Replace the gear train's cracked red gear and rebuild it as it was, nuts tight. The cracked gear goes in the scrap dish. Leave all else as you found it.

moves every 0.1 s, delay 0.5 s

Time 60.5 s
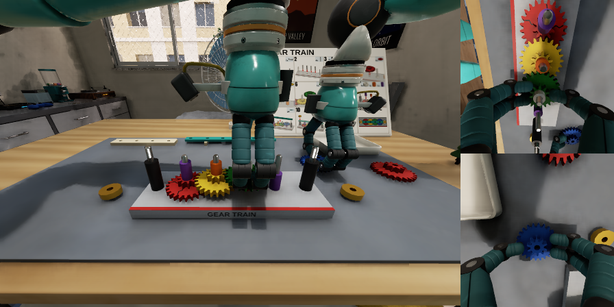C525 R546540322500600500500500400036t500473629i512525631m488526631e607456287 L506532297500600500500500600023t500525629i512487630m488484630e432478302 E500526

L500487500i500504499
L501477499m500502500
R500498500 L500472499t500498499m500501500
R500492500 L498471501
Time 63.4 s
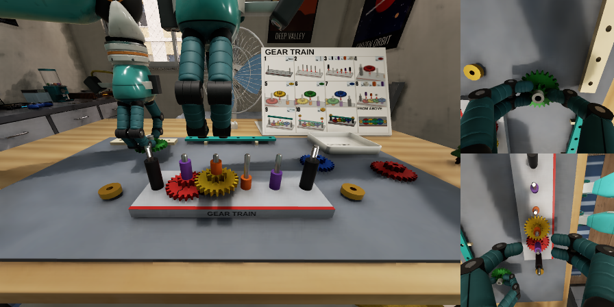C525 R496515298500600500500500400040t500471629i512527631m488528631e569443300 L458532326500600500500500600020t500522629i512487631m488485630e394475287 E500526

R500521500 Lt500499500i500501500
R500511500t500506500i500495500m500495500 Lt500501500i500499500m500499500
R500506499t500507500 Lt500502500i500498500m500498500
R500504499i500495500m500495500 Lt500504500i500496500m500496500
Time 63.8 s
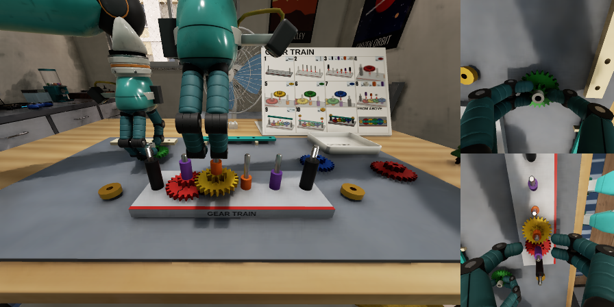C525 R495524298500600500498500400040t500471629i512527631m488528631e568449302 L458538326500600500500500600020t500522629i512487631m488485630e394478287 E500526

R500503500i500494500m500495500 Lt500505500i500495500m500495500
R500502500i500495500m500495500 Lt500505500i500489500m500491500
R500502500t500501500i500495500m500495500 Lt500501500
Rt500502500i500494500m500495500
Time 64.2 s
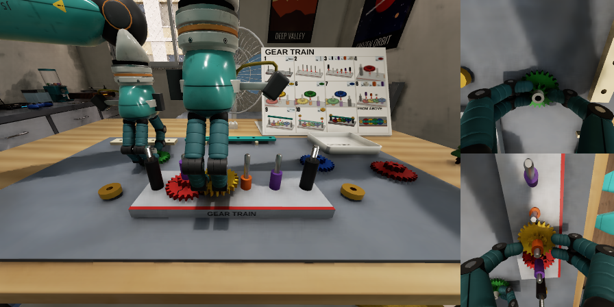C525 R495532298500600500497500400035t500473629i512526631m488526631e567452302 L458540326500600500500500600021t500523630i512486631m488484630e395479287 E500526

R500501500t500498500i500499500m500495500
Rm500495500 Li500499500
Rm500495500 L500501500
Rt500501500i500499500m500499500
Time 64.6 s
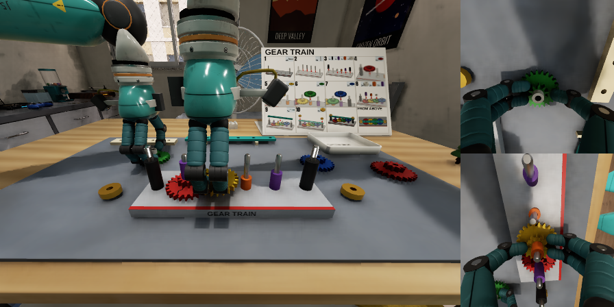C525 R495533298500600500497500400025t500478630i512519631m488520631e567453302 L458540326500600500500500600033t500528630i512478631m488478630e395479287 E500526

Rt500504499i500498499m500499499
Rt500505499i500497499m500499499
Rt500505499i500497499m500497499 L500500500
R500498500i500497499
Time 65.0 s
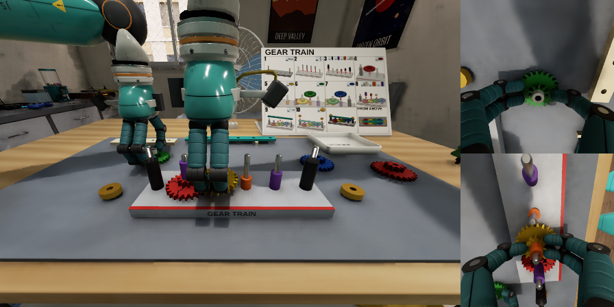C525 R495533298500600500497500400023t500476630i512517631m488515631e567453302 L458540326500600500500500600036t500527629i512474631m488474630e395479287 E500526

R501493499m500496498
R501486499
R501479500
R501473501 L500498500
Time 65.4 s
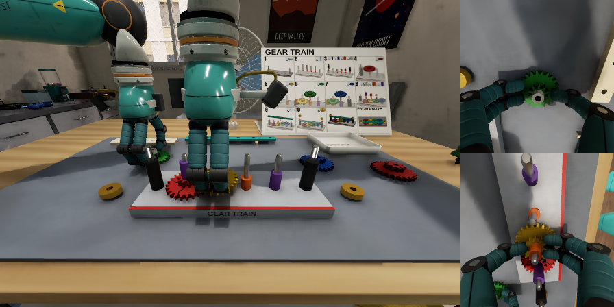C525 R495534298500600500497500400020t500478629i512517630m488515631e567453302 L458540326500600500500500600036t500527629i512474631m488474630e395479287 E500526

R500471501 L500493499
R502473503 L500484499
R508477509e510485495 L500473500
R516485517 L503464498499500500500t500497500i500502500m500502500
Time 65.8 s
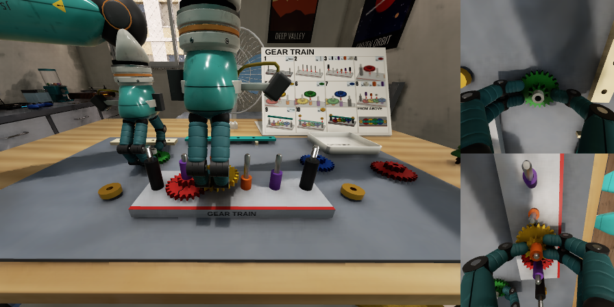C525 R496529297500600500497500400019t500479630i512516630m488514631e568450302 L458540326500600500500500600036t500527629i512474631m488474630e395479287 E500526

R525495527500499500500 L509458490t500497499i500502499
R532505533 L516460482497500500500t500498500i500502500m500501500e507479507
R534512536500499500500 L525472473496500500500
R533518536 L532486466495500500500t500498499i500502499m500502499
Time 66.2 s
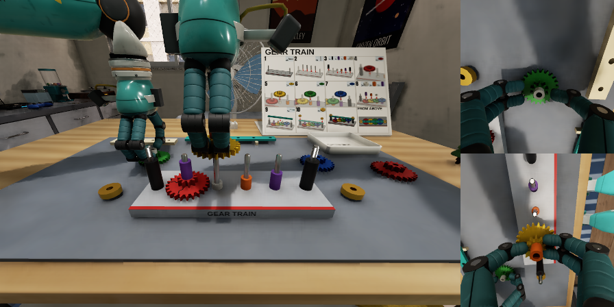C525 R496518298500600500498500400019t500479630i512516630m488514631e571444300 L458535326500600500500500600036t500527629i512474631m488474630e394475287 E500526

R532524536501499500500e520513496 L535493462495500500500t500500501i500501500m500501500
R530527533 L535497463495500500500t500499500i500502500m500502500
R526526527 L531500467495500500500m500501501
R520521520 L525502474496500500500i500501500
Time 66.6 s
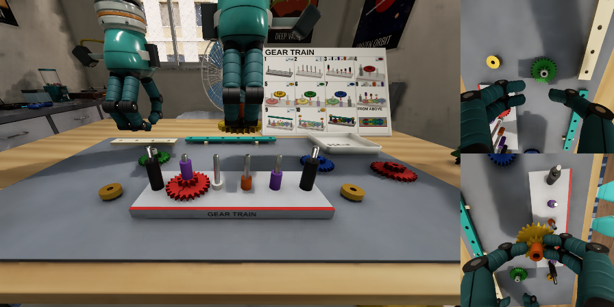C525 R508516310500600500499499400019t500479630i512516630m488514631e582446298 L463518320500600498500502600032t500525629i512476630m488476630e397468290 E500526

R511514512500499500500 L517501483t500499500i500501500m500501500
R505508506 L509500489i500501500
R502504502 L503499495499500500500m500501500
Lt500499500i500501500m500501500
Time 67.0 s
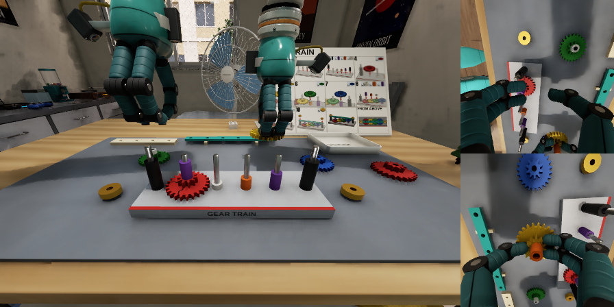C525 R521527325500600500500500400019t500479630i512516630m488514631e589453297 L478515304500600491500509600030t500524629i512477630m488477630e407469295 E500526

Lt500497499i500502499m500503499
Lt500499500i500500501m500501500
R500501500 L500502500i500500501
R500504500 L501505500i500499501
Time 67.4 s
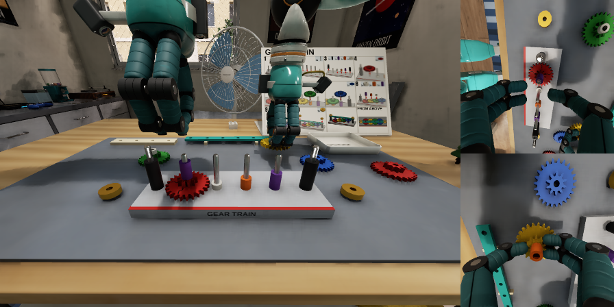C525 R526532330499600499501499400019t500479630i512516630m488514631e590455297 L484516297500599489500511599028t500523629i512478630m488478630e411469297 E500526

R500509499 L502511500
R500514499 L502519500
R499515499 L501524500
R499512500 L500525500
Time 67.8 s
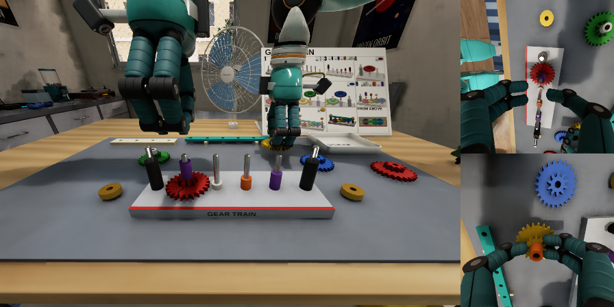C525 R526533330500600500501500400019t500479630i512516630m488514631e590455297 L485516297500599488500512599026t500522629i512479631m488479630e411469297 E500526

R500507500t500502499i500499500m500498500 L499522500
Rt500501500i500499500m500499500 L499515500
Rt500499500i500501500m500501500 L500508500t500495500i500506499m500505500
Rt500497500i500503500m500503500 L500504500
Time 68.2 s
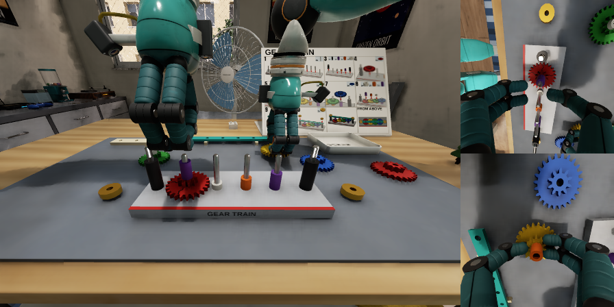C525 R526538330500600500501500400019t500479630i512516630m488514631e590458297 L485523297500599488500512599026t500522629i512479631m488479630e412474297 E500526

Rt500496500i500504500m500504500 Lm500505500
Rt500493501i500508500m500509500 Lt500497500i500505500m500505500
Rt500492501i500508500m500511499 Li500505500m500505500
Lt500497500i500505500m500505500
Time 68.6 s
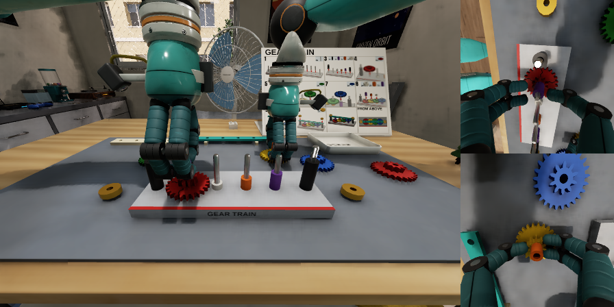C525 R526540330500600500501500400020t500478630i512516631m488515631e590459297 L485530297500599488500512599025t500521629i512479631m488480630e411477296 E500526

Rm500505500 Lt500497500i500505500m500505500
Rt500498499m500501500 Lt500496500i500505500m500505500
Rt500500499 Lt500501500i500499500m500505500
Rt500501499m500499500 Lt500500499i500501499m500500499
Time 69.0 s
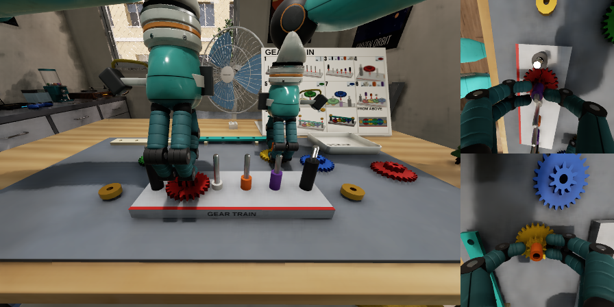C525 R526540330500600500501500400033t500472630i512523631m488522631e590459297 L485530297500599488500512599013t500516630i512486630m488486630e411478296 E500526

Rt500503500 Lt500498498i500502499m500501499
Rt500504500 Lm500499499
Lm500501500
R499498500 L500499500
